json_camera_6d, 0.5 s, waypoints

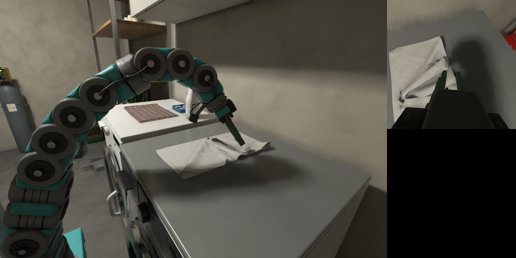R 149 34 574, 55 75 36, 12 36 -92, 23. Camera 1155, 2 -93 -37
{"arm": {"position": [0.149, 0.034, 0.574], "rotation": [0.823, -0.558, -0.108, 0.123, 0.360, -0.925], "gripper": 0.023}}

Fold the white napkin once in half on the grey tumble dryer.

{"arm": {"position": [0.182, 0.061, 0.606], "rotation": [0.830, -0.469, -0.303, -0.133, 0.362, -0.923], "gripper": 0.026}}
